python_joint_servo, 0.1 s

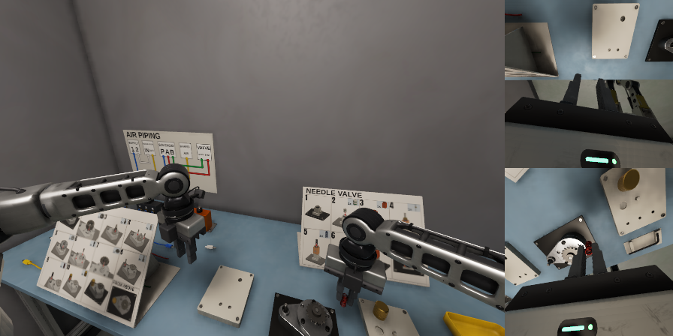R joints 84 11 -94 76 86 -84 65, 483 -10 131, 0 0 -100, 0 -100 0, 13. L joints 92 86 -88 124 92 -93 38, 329 359 213, 0 0 -100, 0 -100 0, 30. Torso joints 469. Base. Camera 121 46 565, 82 47 -33, 49 -87 0
right.servo_j([1.473, 0.197, -1.641, 1.328, 1.497, -1.462, 1.140])
right.gripper.move(0.013)
left.servo_j([1.601, 1.508, -1.535, 2.162, 1.607, -1.627, 0.656])
left.gripper.move(0.030)
torso.move(0.469)
base.move(0.000, 0.000, 0.000)

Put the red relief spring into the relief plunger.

right.servo_j([1.461, 0.078, -1.630, 1.291, 1.482, -1.474, 1.222])
right.gripper.move(0.000)
